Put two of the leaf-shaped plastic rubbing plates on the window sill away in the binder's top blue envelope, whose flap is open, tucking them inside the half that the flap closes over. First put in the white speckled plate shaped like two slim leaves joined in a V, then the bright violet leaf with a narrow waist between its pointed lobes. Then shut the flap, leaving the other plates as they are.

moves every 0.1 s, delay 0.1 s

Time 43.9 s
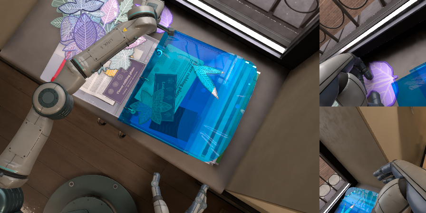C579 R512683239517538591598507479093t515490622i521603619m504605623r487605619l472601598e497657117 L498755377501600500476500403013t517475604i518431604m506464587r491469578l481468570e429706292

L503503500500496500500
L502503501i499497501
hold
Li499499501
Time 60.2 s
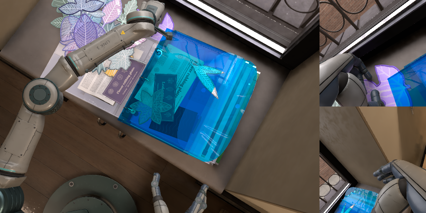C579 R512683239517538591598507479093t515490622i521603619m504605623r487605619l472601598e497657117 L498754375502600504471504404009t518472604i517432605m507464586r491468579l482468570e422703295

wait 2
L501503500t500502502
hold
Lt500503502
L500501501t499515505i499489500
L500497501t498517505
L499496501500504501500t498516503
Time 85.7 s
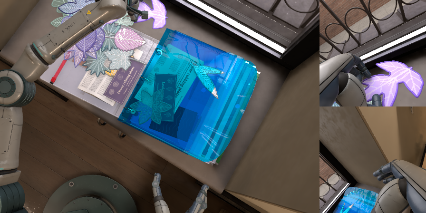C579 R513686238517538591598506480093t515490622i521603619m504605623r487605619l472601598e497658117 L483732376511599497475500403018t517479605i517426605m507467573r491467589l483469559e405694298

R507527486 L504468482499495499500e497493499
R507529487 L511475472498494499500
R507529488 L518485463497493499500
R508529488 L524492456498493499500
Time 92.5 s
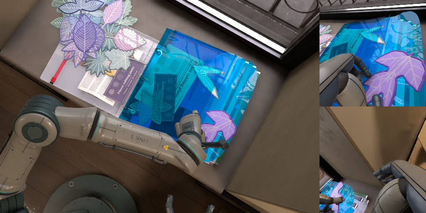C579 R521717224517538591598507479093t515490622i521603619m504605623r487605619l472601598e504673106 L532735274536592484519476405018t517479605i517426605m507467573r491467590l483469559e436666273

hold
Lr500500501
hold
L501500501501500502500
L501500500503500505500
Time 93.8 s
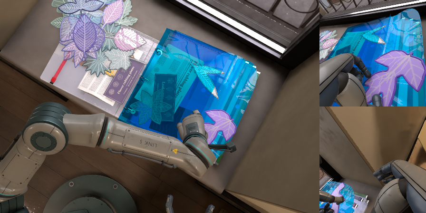C579 R521717224517538591598507479093t515490622i521603619m504605623r487605619l472601598e504673106 L532735274526596488522482404018t517480605i517426605m507467573r491467591l483469559e441666268

Lt498503502i499500500
Lt499503502r500499502
Lt499503502
Lt499503502r499499502
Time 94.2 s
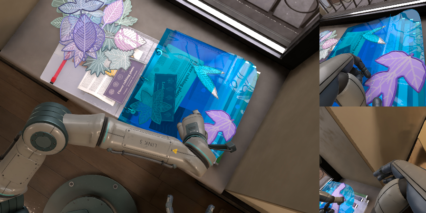C579 R521717224517538591598507479093t515490622i521603619m504605623r487605619l472601598e504673106 L532735275526596488522482404022t515483608i517426605m507467573r491466594l483469559e441666268

Lt499503502
Lt499503502
Lt499503502r500500501
Lt499503502
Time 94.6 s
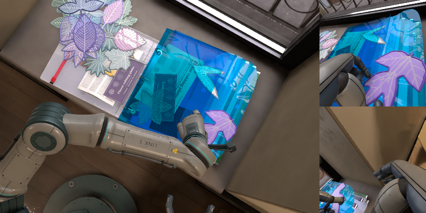C579 R521717224517538591598507479093t515490622i521603619m504605623r487605619l472601598e504673106 L532735274526596488522482404025t514487611i517426605m507467573r490466595l483469559e441666269

Lt499503502r500500501
Lt499503502r500499501
L500497500r500499501
L499493501t500502501
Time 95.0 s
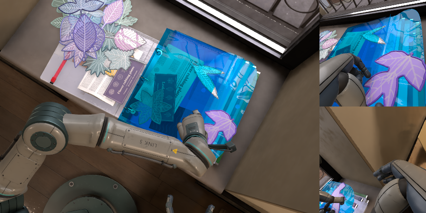C579 R521717224517538591598507479093t515490622i521603619m504605623r487605619l472601598e504673106 L532735274526596488522482404029t512490613i517426605m507467573r490465596l483469559e441666268

L497487502t500502501r500500501
L496484502t500502501
L497484501t500501501
L498487501t500501501r500500501e496497501
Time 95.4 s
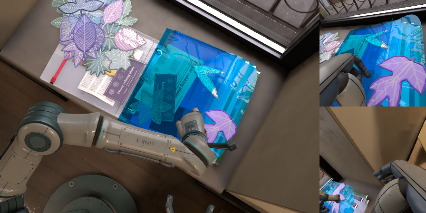C579 R521717224517538591598507479093t515490622i521603619m504605623r487605619l472601598e504673106 L531729275526596489522483404031t512493614i517426605m507467573r490465597l483469559e439664268

L499493500e497499502
L499498501t500501501e499500501
Lr500499501
L500500500
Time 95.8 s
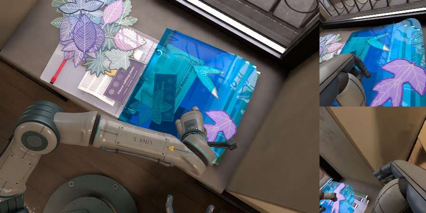C579 R521717224517538591598507479093t515490622i521603619m504605623r487605619l472601598e504673106 L531726275526596489522483404032t512494615i517426605m507467573r490465598l483469559e438663268

L500500499501501500500t503497499i499492507m500498512r501504487l499499509
L501499498502505500500t503501505i498486515r501505482
L502497498504511501500i499487514m499497511l499498508
L502495497506518502500i500493508l500499505
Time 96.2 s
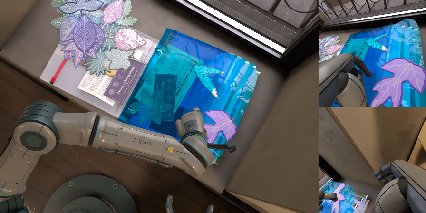C579 R521717224517538591598507479093t515490622i521603619m504605623r487605619l472601598e504673106 L531726275525596489517485403039t515494618i515415617m507465583r491469585l482468567e438662269

L502494494507523503500i500497503r500500496e492502509
L502493494508526503500i500499501r500500497l500500502e491504512
L503493494509528503500e490504512
L503493493509529504500e490504512
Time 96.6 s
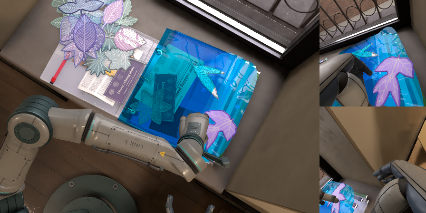C579 R521717224517538591598507479093t515490622i521603619m504605623r487605619l472601598e504673106 L532724273519598492487494401043t515495621i515410622m506464586r491469580l482468570e434663272

L503493492509529504500e490505512
L503494493509529503500r500500499e489506512
L503495493509528502500e489508513
L502498495510528499500e486511517
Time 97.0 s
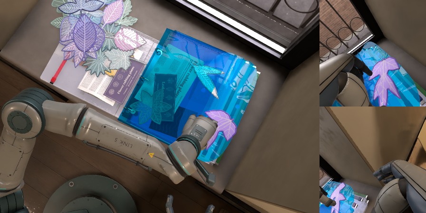C579 R521717224517538591598507479093t515490622i521603619m504605623r487605619l472601598e504673106 L533721270511599500446506416043t515495621i515410621m506464586r491469579l482468570e430665277

L502502497510528495500e482514520
L502508499509526489500
L503513501508525484500
L502515502507523482500
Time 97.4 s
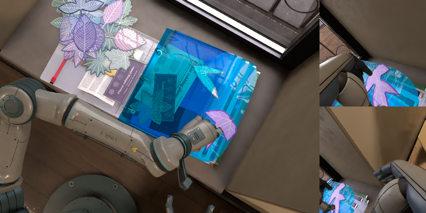C579 R521717224517538591598507480093t515490622i521603619m504605623r487605619l472601598e504673106 L534722269524597510416525451043t515495621i515410621m506464586r491469579l482468570e423671285

L502517502506523482500
L502516502505521483500
L501515503505519485500
L501516503504514489500t499501501
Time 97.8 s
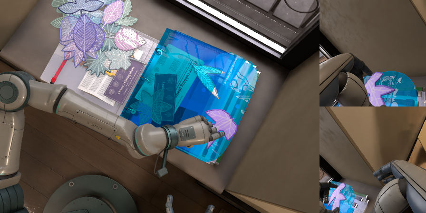C579 R521716224517538591598506480093t515490622i521603619m504605623r487605619l472601598e504673106 L536726269550586507415551484040t516492620i515410621m506464586r491469579l482468570e412683294

L502517503502509493500t498505501
L503515503500504496500t498510502
Lt498516502
L503512502499500500500t498520502
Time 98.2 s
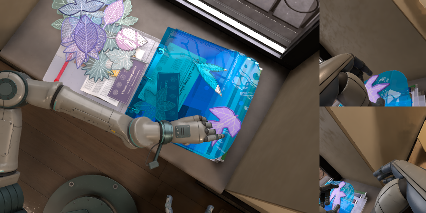C579 R521716224517538591598506479093t515490622i521603619m504605623r487605619l472601598e504673106 L536727269559581504420559496030t516482619i515410621m506464586r491469579l482468570e408690296

Lt498523501
Lt498525501
L503512503t498527500
L504509503t498529499
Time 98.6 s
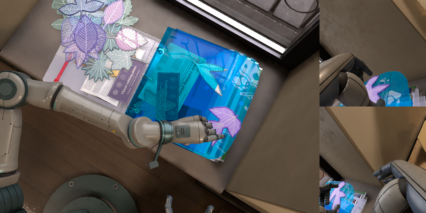C579 R521716224517538591598506479093t515490622i521603619m504605623r487605619l472601598e504673106 L536727269559580503420559496031t515484620i515410621m506464586r491469579l482468570e408690296

L505506503t498529498
L505505503499500504500t498528497
L504504503499499508500t497526496
L503503503499499512500t497523495
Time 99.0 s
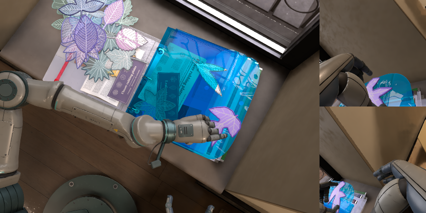C579 R521717224517538591598506479093t515490622i521603619m504605623r487605619l472601598e504673106 L538725270556583503418556496043t515495621i515410621m506464586r491469579l482468570e409687296

L502502503499499515500t498515496e512466484
L502497503499499516500t499505497
L501494502499499516500t502499498
L501494501499499516500t502491502
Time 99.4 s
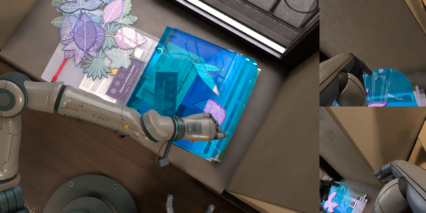C579 R521717224517538591598507479093t515490622i521603619m504605623r487605619l472601598e504673106 L538726270537593502407537494059t513511617i515410621m506464586r491469579l482468570e414673289

L501497501499500517500t502487504
L501500500499500517500t500487504
L500501499499500517500t500492502
L500500499499500517500
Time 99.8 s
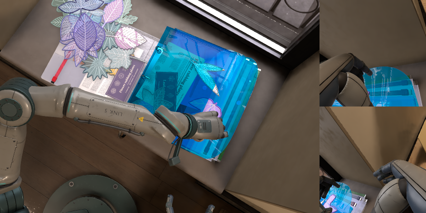C579 R522717224517538591598507479093t515490622i521603619m504605623r487605619l472601598e504673106 L537725271513599501401513493045t515497621i515410621m506464586r491469579l482468570e421668283

L501499499499500516500t499499500
L501500499499500513500
L501501500499500510500
L500500500500500506500t501500500
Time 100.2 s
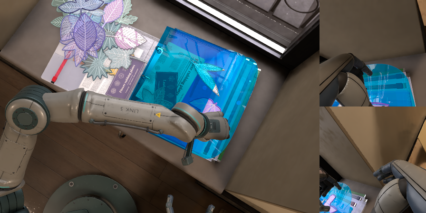C579 R522717224517538591598507479093t515490622i521603619m504605623r487605619l472601598e504673106 L537725270492600499401492493043t514495621i515410621m506464586r491469579l482468570e430668279

hold
L500500500
hold
hold
hold
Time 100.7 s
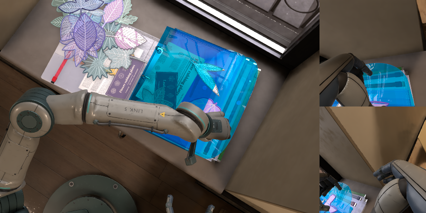C579 R521717224517538591598507479093t515490622i521603619m504605623r487605619l472601598e504673106 L537725271487599499401487493043t515495621i515410621m506464586r491469579l482468570e432668278

L501502508
L503503516
L503504519500501499500
L503505518
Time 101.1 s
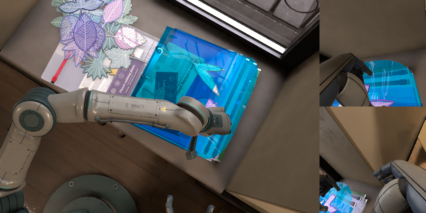C579 R521717224517538591598507479093t515490622i521603619m504605623r487605619l472601598e504673106 L538726275487599499401487494043t515495621i515410621m506464586r491469579l482468570e433670278

L501506515
L499506511
L498503506
L499501502
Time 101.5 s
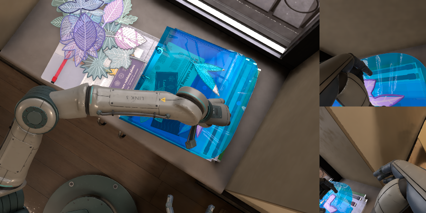C579 R521717224517538591598507479093t515490622i521603619m504605623r487605619l472601598e504673106 L538728281488599499401488494043t515495621i515410621m506464586r491469579l482468570e433672280

hold
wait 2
L500500501
L498501501
L496501502
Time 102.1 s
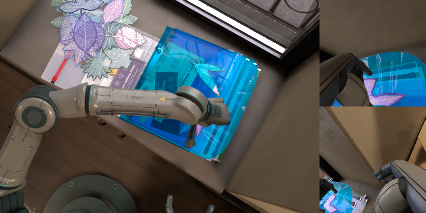C579 R521717224517538591598507479093t515490622i521603619m504605623r487605619l472601598e504673106 L538728281488599499401488494043t515495621i515410621m506464586r491469579l482468570e433672280

L496501502
L496502502
L495502503
L495502503e496503505
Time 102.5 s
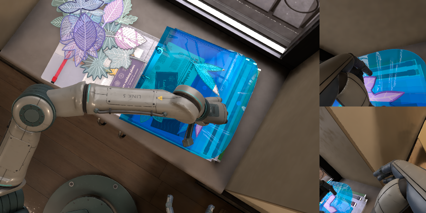C579 R521717224517538591598507479093t515490622i521603619m504605623r487605619l472601598e504673106 L536729282488599499401488494043t515495621i515410621m506464586r491469579l482468570e431672281

L495502502
L496503502
L496502502
L495502502
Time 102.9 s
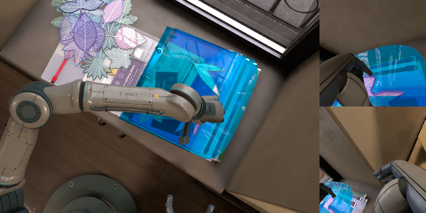C579 R521717224517538591598507479093t515490622i521603619m504605623r487605619l472601598e504673106 L534730283488599499401488494043t515495621i515410621m506464586r491469579l482468570e429673283

L495502502
L495502503
L496501503
L496501502
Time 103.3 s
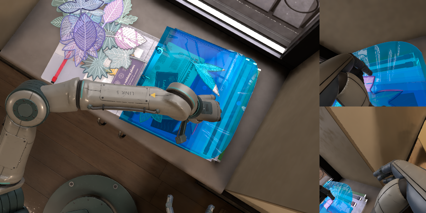C579 R521717224517538591598507479093t515490622i521603619m504605623r487605619l472601598e504673106 L532731284488599499401488494043t515495621i515410621m506464586r491469579l482468570e427673284

L495502502
L495502503
L495501503
L495501502
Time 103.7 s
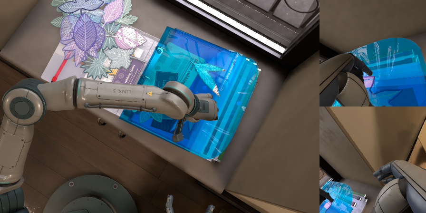C579 R521717224517538591598507479093t515490622i521603619m504605623r487605619l472601598e504673106 L530731285488599499401488494043t515495621i515410621m506464586r491469579l482468570e425673285

hold
hold
hold
L506492498499497501500
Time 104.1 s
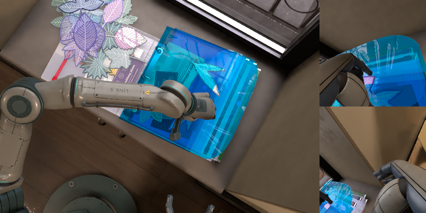C579 R521717224517538591598507479093t515490622i521603619m504605623r487605619l472601598e504673106 L529732285488599499401488494043t515495621i515410621m506464586r491469579l482468570e424673286

L513484496500494501500
L523480496500496499500
L531479497500498497500
L538483498
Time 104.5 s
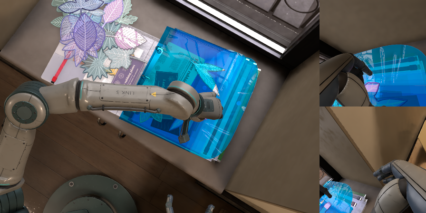C579 R521717224517538591598507479093t515490622i521603619m504605623r487605619l472601598e504673106 L534726284488599498401488489043t515495621i515410621m506464586r491469579l482468570e429671282

L542487497501500498500
L542495497
L537503498
L524514500
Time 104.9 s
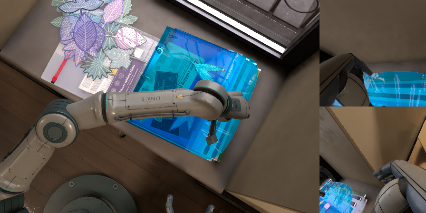C579 R521717224517538591598507479093t515490622i521603619m504605623r487605619l472601598e504673106 L551720283490600498401490488043t515495621i515410621m506464586r491469579l482468570e446676271

L510521504
L498518507
L491512509
L488505509e486497517
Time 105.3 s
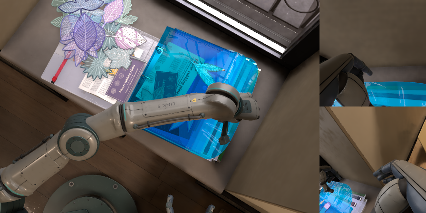C579 R522717224517538591598507479093t515490622i521603619m504605623r487605619l472601598e504673106 L557727284490600498401490488043t515495621i515410621m506464586r491469579l482468570e453683267

L489498507
L490491507
L490486506
L488483507
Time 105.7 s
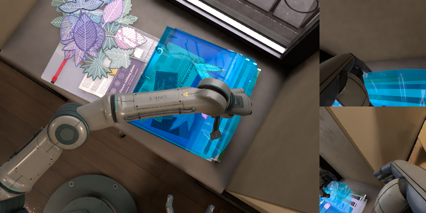C579 R522717224517538591598507479093t515490622i521603619m504605623r487605619l472601598e504673106 L553728287491600499401491488044t515495621i516409621m506464586r491469579l482468570e448680272

L486481509
L483482511i499503500
L481483513
L478485514i500501500
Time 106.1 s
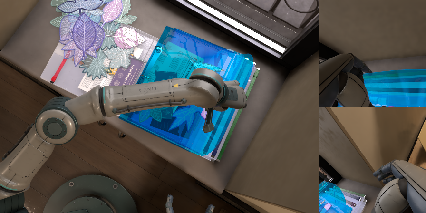C579 R521717224517538591598507480093t515490622i521603619m504605623r487605619l472601598e504673106 L548720291491600499401491488044t515495621i515409621m506464586r491469579l482468570e442676275

L476489515i500499500
L474493515
L474497515
L477501514e479502514
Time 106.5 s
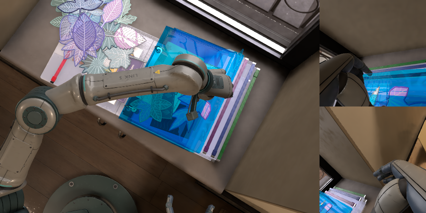C579 R521717224517538591598507480093t515490622i521603619m504605623r487605619l472601598e504673106 L536714298491600499401491488043t515495621i515410621m506464586r491469579l482468570e432672281

L482503512
L490503507
hold
hold
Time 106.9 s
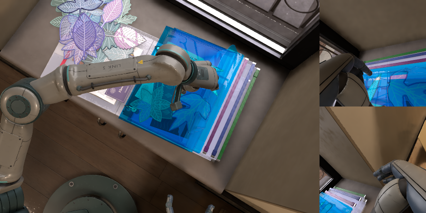C579 R521717224517538591598507480093t515490622i521603619m504605623r487605619l472601598e504673106 L528715303491600499401491488043t515495621i515410621m506464586r491469579l482468570e424673285

hold
L492506505
L484512510
L481516513
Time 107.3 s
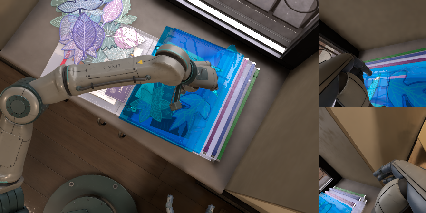C579 R521717224517538591598507479093t515490622i521603619m504605623r487605619l472601598e504673106 L528715302491600499401491488043t515495621i515410621m506464586r491469579l482468570e423673286

L483518512
L487519509
L490519507
L492517505
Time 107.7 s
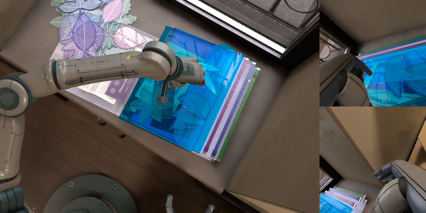C579 R521717224517538591598507479093t515490622i521603619m504605623r487605619l472601598e504673106 L520723308491600499401491488043t515495621i515410621m506464586r491469579l482468570e415676290

L494515504
L497509502
hold
L500500500
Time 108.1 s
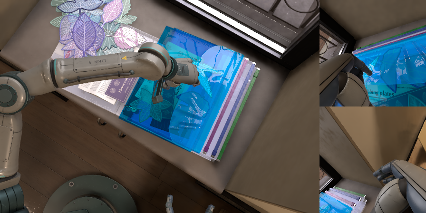C579 R521717224517538591598507479093t515490622i521603619m504605623r487605619l472601598e504673106 L517729310491600499401491488043t515495621i515410621m506464586r491469579l482468570e413678291

hold
hold
hold
L501502500
L500505500
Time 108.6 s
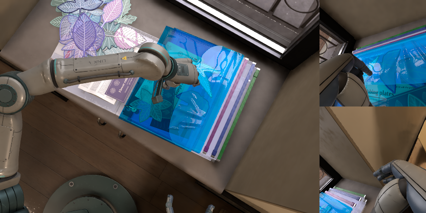C579 R521717224517538591598507479093t515490622i521603619m504605623r487605619l472601598e504673106 L517729310491600499401491488043t515495621i515410621m506464586r491469579l482468570e413678291

L500506500
L500506500
L500506500
L500505500
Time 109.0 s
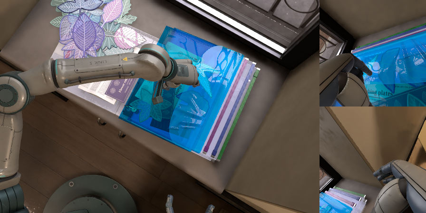C579 R521717224517538591598507479093t515490622i521603619m504605623r487605619l472601598e504673106 L517731310491600499401491488043t515495621i515410621m506464586r491469579l482468570e413678292

L500500500
hold
hold
hold
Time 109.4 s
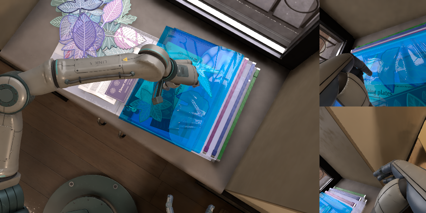C579 R521717224517538591598507479093t515490622i521603619m504605623r487605619l472601598e504673106 L517732310491600499401491488043t515495621i515410621m506464586r491469579l482468570e413678292

hold
hold
L499488500i500499500
L497476500t500514501i501487497
L493468499500499498500t500515501i501487497
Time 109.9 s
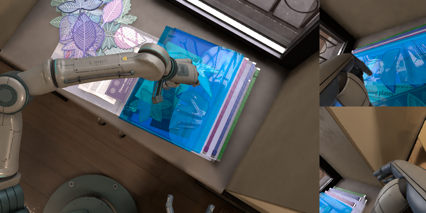C579 R522717224517538591598507479093t515490622i521603619m504605623r487605619l472601598e504673106 L517728310491600499401491488044t515496621i515409621m506464586r491469579l482468570e413678291

L489467499501498495500
L483471500503496490500i500496499
L479477500504493487500
L477480499505492485500e453513507
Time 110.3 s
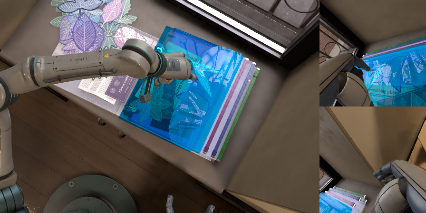C579 R522717224517538591598507480093t515490622i521603619m504605623r487605619l472601598e504673106 L512715309502600502401502483065t515510622i515397618m506464586r491469579l482468570e404674291

L477481498505493484500
L477482498504493484500
L478483497504493485500e464533504
L478482497505493484500e469540503
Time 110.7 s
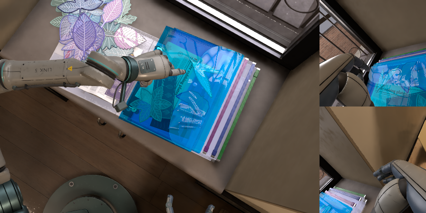C579 R521717224516538591598507480093t515490622i521603619m504605623r487605619l472601598e504673106 L504708309523597510406524474065t515510622i515396618m506464586r491469579l482468570e384682294

L477481498505492484500e473543501
L477481498504492484500
L478483499504492485500
L483486499504494488500
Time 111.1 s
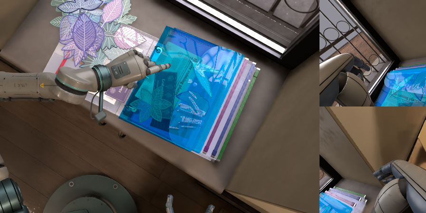C579 R521717224517538591598507480093t515490622i521603619m504605623r487605619l472601598e504673106 L493698308546586522421551466065t515510622i515396618m506464586r491469579l482468570e372701294

L487490499503496491500
L493495499502498495500
hold
L500500500
